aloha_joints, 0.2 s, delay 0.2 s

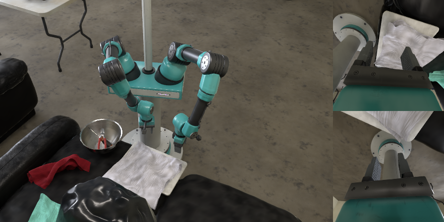R joints -20 74 137 -139 30 152, 328 43 625, 0 0 -100, 21 -98 0, 44. L joints 16 53 114 110 -20 125, 472 263 679, 1 0 -100, 96 -29 1, 70. Camera 1647 305 2057, -72 -8 -69, -12 99 1
[0.272, 0.919, 1.984, 1.928, -0.352, 2.177, 0.74, -0.352, 1.283, 2.390, -2.433, 0.520, 2.661, 0.47]

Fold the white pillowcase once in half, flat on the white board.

[0.272, 0.919, 1.984, 1.928, -0.352, 2.177, 0.74, -0.276, 1.331, 2.336, -2.434, 0.555, 1.995, 0.34]
